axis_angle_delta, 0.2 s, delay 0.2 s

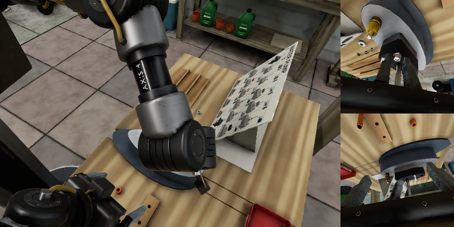R 469 -9 992, 17 56 -81, -96 29 0, 110. L 543 159 949, -26 39 -88, -84 -54 0, 22. Base. Camera 602 -128 1468, -18 61 -77, 94 34 5

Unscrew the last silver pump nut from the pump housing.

right position: 0.0 0.0 0.0
left position: 0.1 0.0 0.0; rotation: 0.00 0.00 -1.00 19.2
base: 0.0 0.0 0.0
